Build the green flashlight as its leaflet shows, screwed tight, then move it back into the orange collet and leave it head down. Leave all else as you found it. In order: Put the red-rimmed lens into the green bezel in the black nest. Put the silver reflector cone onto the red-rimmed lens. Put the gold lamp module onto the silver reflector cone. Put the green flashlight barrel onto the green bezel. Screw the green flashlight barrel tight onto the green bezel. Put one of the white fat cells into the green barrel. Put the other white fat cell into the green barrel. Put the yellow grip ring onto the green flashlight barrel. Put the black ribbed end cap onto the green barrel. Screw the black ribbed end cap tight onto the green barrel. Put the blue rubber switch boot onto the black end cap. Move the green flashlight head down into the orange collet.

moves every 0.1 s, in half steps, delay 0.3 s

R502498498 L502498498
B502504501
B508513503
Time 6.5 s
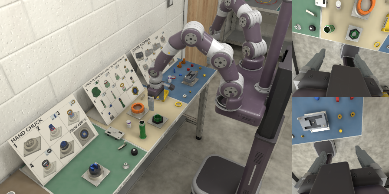C539 R603756664500600501555499584094e617638633 L498740532499600500555501583094e540629518

B517525505
B524536508
B529544510
B532549511
B533550511
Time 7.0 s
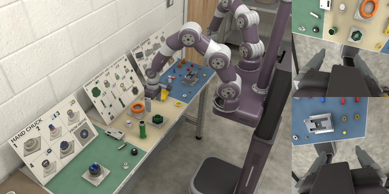C539 R595756661499600501554500584094e610638630 L492739527499600499554501584094e535629515

B531548511
B527541510
B522533508
B514521505
hold
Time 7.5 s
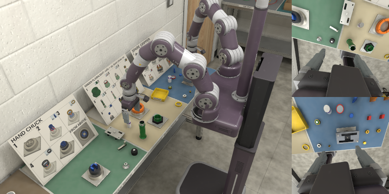C539 R558756646500600501550499586094e574638615 L461740508500600500551500586094e504629497

hold
R507502507500498500465 L511496502500500500460 B500500500
R496508511498488500500 L502510489500500500460
R481518519498474498500 L491528473502500498460
R472532537500458498500 L491544457
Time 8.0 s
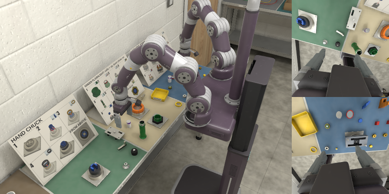C539 R552756643500600501550499587093e568638612 L456740504499600500550501587094e499628493

R470544552500444500500 L495554444
R468552564500434502500 L498562438
R465556571500428502500 L499570433498500502470
R463560571502426502500 L497576432
R464564567502426502500 L497580434
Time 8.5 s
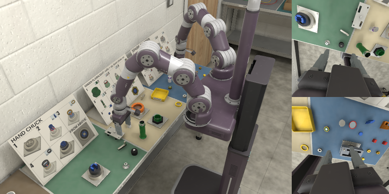C539 R545766655501600499510501600059e562651621 L454752493501600501550499586054e490636488

R470564554502438502500 L496582440
R478562540503454504500 L497584446
R489548522503474504500 L499580460
R497532509 L502572473
R500516502 L502552486
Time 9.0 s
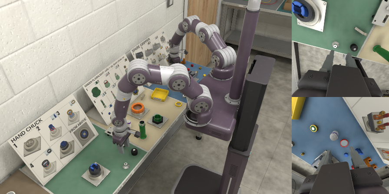C539 R537781670501600499456501590059e558669629 L453771478501600501550499586040e481648480

L503534493
L502516498
L500504498
hold
L502500500
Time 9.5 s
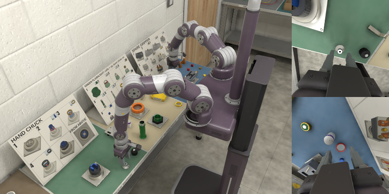C539 R536787672500600500450500586059e557678631 L453786473501600500550499587040e475663475

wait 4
L502498498
R504498497 L502496498
hold
hold
hold
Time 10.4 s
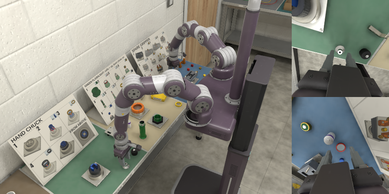C539 R536787672500600500450500587059e557678631 L453787473500600500550500586040e475663475

R502508500
R502522502
R502532502
R502532502
R502524500
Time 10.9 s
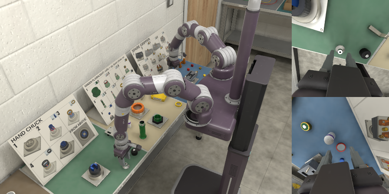C539 R537789672500600500450500586059e558680631 L453786473500600500550500586040e475663475

R502514500
R502506498
R502502498
hold
R500500500500500500474
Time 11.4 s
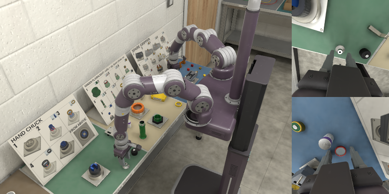C539 R537795672500600500450500586059e557685632 L453786473500600500550500586040e475663475

hold
hold
hold
hold
R502496498
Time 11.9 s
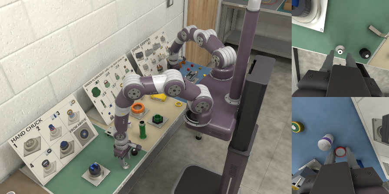C539 R537796672500600500450500587035e557686632 L453786473500600500550500586040e475663475

R502492498
R502480500500502500500
R502464498500504500500
R498444490500510500500
R494432477500516500500
R486434452500520498500
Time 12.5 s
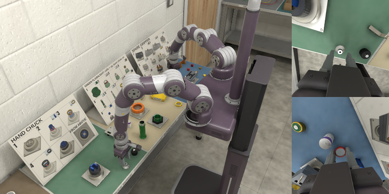C539 R537793672500600500451500587035e557684631 L453786473500600500550500586040e475663475

R479446424500522498500
R472462407500524500500 L502500498
R471476399498524500500
R470486395498526498500
R470492395498526498500
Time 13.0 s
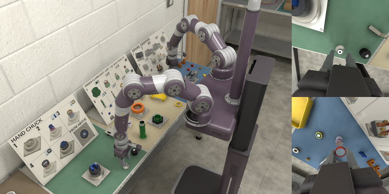C539 R533778660500600501466499594035e555667626 L453786473500600500550500586040e475663475

R470496395498524500500
R471498397498524500500
R471498397498524500500
R470498395498526500500
R470500395498526500500
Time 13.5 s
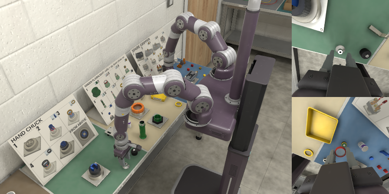C539 R524776633500600501488499599035e546657612 L453787473500600500550500586040e475663475

R470500395500524500500
R471498397500524500500
R471498397498524500500
R470498395498526500500
R470500395498526500500
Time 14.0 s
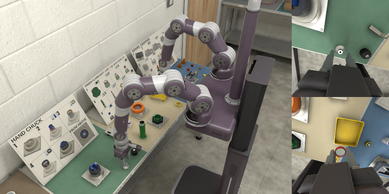C539 R516776606501600501511499599035e537653596 L453787473500600500550500586040e475663475

R471500397498524502500
R469500398498524502500
R469502398498524500500
R471506401498524500500
R476518415498520500500
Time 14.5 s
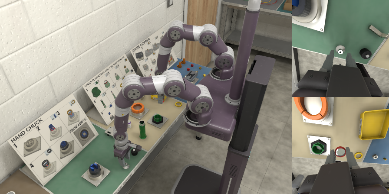C539 R506776576500600501535499594035e529653572 L453787473500600500550500586040e475663475

R481530432498516500500
R489532459
R497530482
R501518496498500502500
R502506500
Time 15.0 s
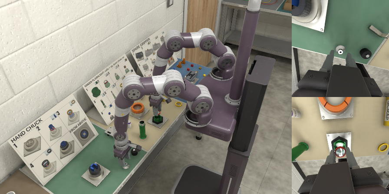C539 R499781556501600501550499587035e525659558 L453787473500600500550500586040e475663475

hold
hold
hold
hold
hold
R505500503
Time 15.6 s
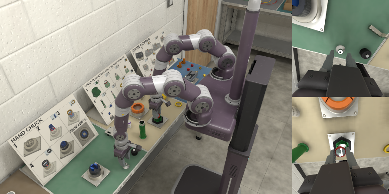C539 R499784556500600500550500587035e524661557 L453787473500600500550500586040e475663475

hold
R502498502
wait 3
R505502503
R507506507
R507508507
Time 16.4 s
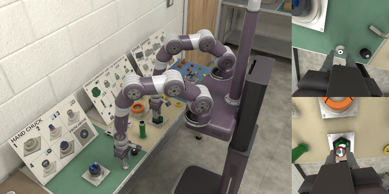C539 R499784556500600500550500587035e524661558 L453787473500600500550500586040e475663475

R505508505
R503508504
R502506502
R502506500
hold
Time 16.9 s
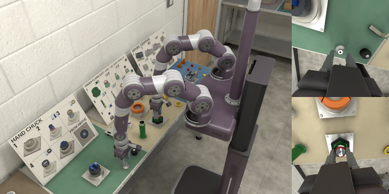C539 R500786557500600500550500587035e523663558 L453787473500600500550500586040e475663475

hold
R502498502
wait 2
L504508501
L504522501
L504528501
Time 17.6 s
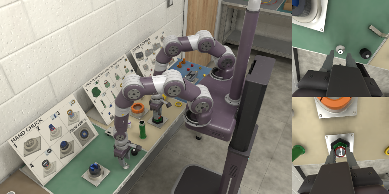C539 R500787557500600500550500587035e523664558 L453787473500600500550500586040e475663475

L502524500
L502512500
hold
L502498502
R502498502500500500518 L502498502498500500473
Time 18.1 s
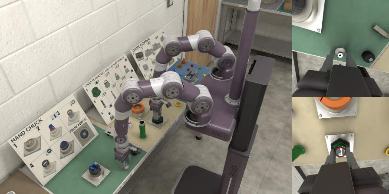C539 R500787557500600500550500587035e523664558 L453793473501600500550499586040e473668475

hold
R502500500
hold
R504498499500500500494
R505486503500498500500 L502496500500498500496
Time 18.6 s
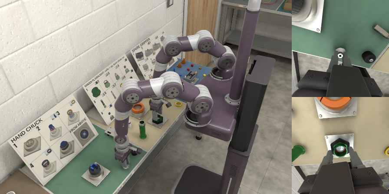C539 R500787557500600500550500587053e523664559 L453793473501600499550500586017e473669476

R506472509500494500500 L502494500
R511464531500488502500 L502484502
R520466558500482500500 L502470502
R528474583500476500500 L509454507
R532486596500474500500 L514442514
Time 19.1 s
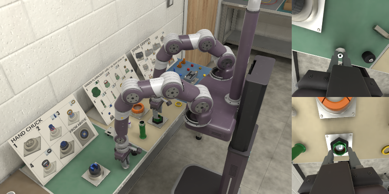C539 R501783560500600500546500589047e525660561 L453792473501600499549500587016e473668476

R535494602500472500500 L532442531
R536496604500472500500 L551448550
R535498602500472500500 L565458564
R535498602502472500500 L571466571
R536498604502474500500 L573474575
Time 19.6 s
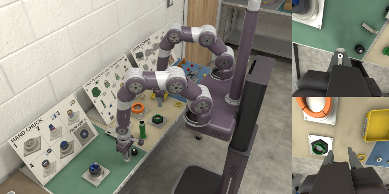C539 R508779582500600499526501597047e528656575 L458780478500600499549501587016e477657478

R534498604502474500500 L573476575
R533498602502472500500 L570478580
R533498602502472500500 L567482584
R535502602502472500500 L561488587
R534504604502472500500 L556490590
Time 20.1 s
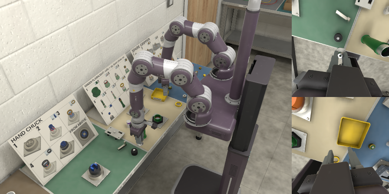C539 R518779612500600499498501600047e537656599 L477771499500600500549500587016e489645497

R530514592502476500500 L546494594500502500500
R525526575502482500500 L538498597
R516532548502490500500 L533502600
R508532521502496500500 L527504603
R503522504 L525508603
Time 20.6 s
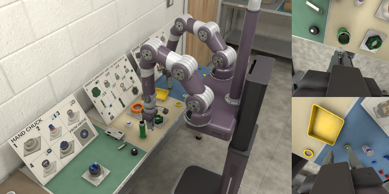C539 R526782636500600499476501597047e546662614 L491770523500600500550500587016e498644518

L525514601
L525526589
L522536573
L514538546
L505534519
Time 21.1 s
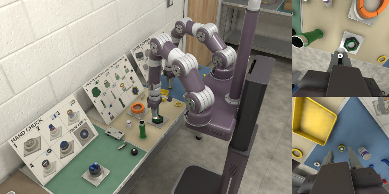C539 R527787639500600500474500597047e546666616 L498773550500600499550501587016e509649535

R500498498 L501522504
L502510498
L502502498
R502498498
hold
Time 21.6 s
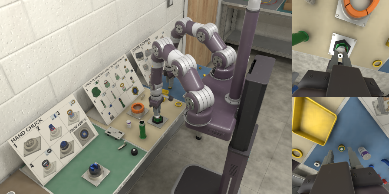C539 R527787639500600500474500597047e546666616 L500781556500600500550500587016e510656540

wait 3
R499496496 L501500496
R499496494
L499498496
hold
hold
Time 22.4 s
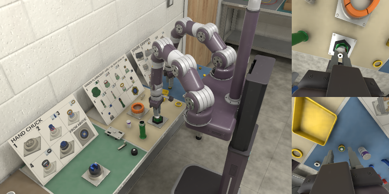C539 R527787639500600500474500597047e546666616 L500781556500600500550500587016e510657540

hold
L502500500
L504504501
L505506503
L503508504
L502508502
L502506500
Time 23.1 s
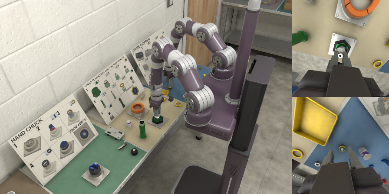C539 R527787639500600500474500597047e546666616 L500782556501600500550500587016e510658541

L502506498
L500506498
L500506498
hold
L502500498
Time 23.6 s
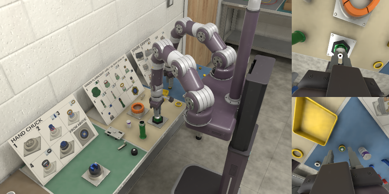C539 R527787639500600500474500597047e546666616 L500784557501600500550500587016e510660542

hold
hold
hold
R502510502
R505524505
R505532505
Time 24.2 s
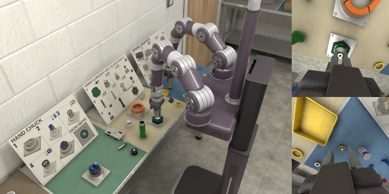C539 R527787639500600500474500597047e546666616 L500785557501600500550500587016e510660542

R505532503 L500500498
R502526502 L500508498
R502516500 L501516496
R502506498 L501512496
hold
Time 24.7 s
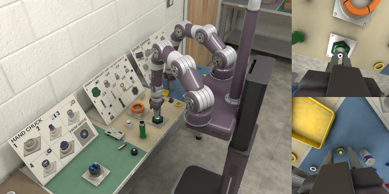C539 R527795640500600500474500597047e545674618 L500786557501600500550500587016e510661542

hold
R500498498500500500473 L502498498500500500517
hold
hold
hold
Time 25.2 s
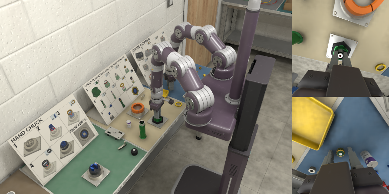C539 R528796640500600500474500597047e545675619 L500787557501600500550500587019e509663543

R502494498 L500496498500500500526
R502480498500500500495 L499480496
R499462496500502500500 L497460494
R498446488500510500500 L489438484
R494436475500516500500 L480424467
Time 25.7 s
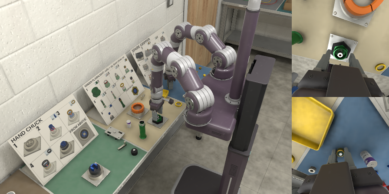C539 R528795640500600500474500597025e545674619 L500787557501600500550500587059e509662543

R485440448500520500500 L467422447
R477454423500522500500 L454430431
R470470406500524498500 L444442418
R469480400500526498500 L440454411
R469488398498526500500 L438466409
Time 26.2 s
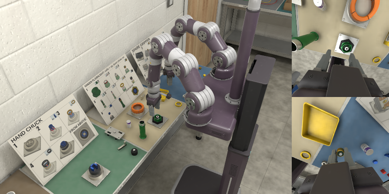C539 R524781631500600501489499599025e544659610 L493768547500600500550500587059e507644530

R469490398498526500500 L438472407
R469492398498526500500 L441478413
R470492395498526500500 L448484419
R468492396500524500500 L462490440
R469492398500524500500 L473494460
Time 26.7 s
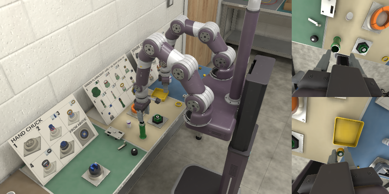C539 R515777604500600501513499599025e535654593 L477759524501600500550499587059e498636511

R469494398498526500500 L487496480
R469494398498526500500
R469496400498526500500
R469502402498524502500
R475514413498520502500
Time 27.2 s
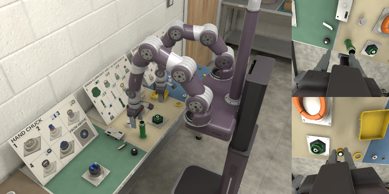C539 R507776580501600501533499594025e530653577 L470757515501600500550500587059e495636504

R481526432498516500500
R489532459
R495530485
R500518498
hold
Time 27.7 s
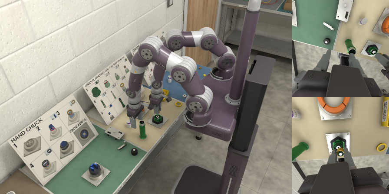C539 R500780557501600501550499587025e525658558 L470757515500600499550500587059e495636504

hold
hold
hold
hold
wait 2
R505500503 L505498503
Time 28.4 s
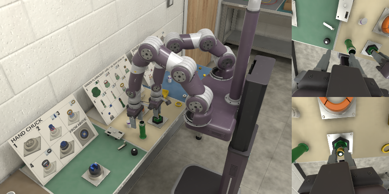C539 R499782557500600500550500587025e525660558 L470757515500600499550500587059e495636504

hold
hold
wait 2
R502502500
R504508499
R504510499
